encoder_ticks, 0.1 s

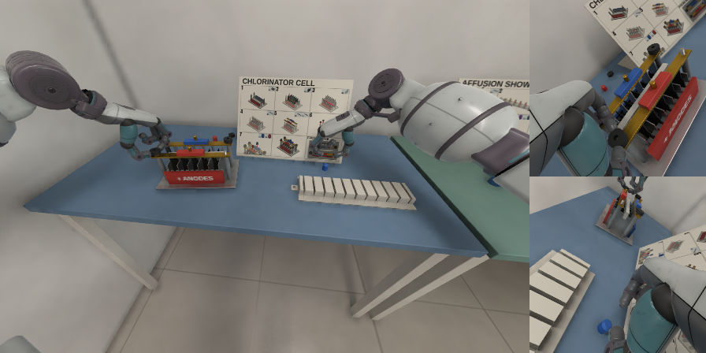R joints 118 25 -73 72 109 -79 -57, 834 16 56, 1 0 -100, -20 98 0, 19, tips 25 31 133, 25 86 135, 9 54 93. L joints 135 102 -88 125 83 -65 19, 562 518 113, 0 -1 -100, -100 9 0, 12, tips 25 -35 133, 27 -79 134, 9 -56 87. Torso joints 276. Camera 257 31 414, 71 28 -65, 37 -93 0
3390,2327,1216,2869,3285,1148,1405,19,25,31,133,25,86,135,9,54,93,3587,3211,1049,3466,2997,1312,2268,12,25,-35,133,27,-79,134,9,-56,87,276

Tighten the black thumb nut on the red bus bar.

3390,2327,1216,2869,3285,1148,1405,19,25,31,133,25,86,135,9,55,92,3587,3210,1049,3466,2997,1312,2268,0,24,-40,132,28,-73,132,9,-56,87,276
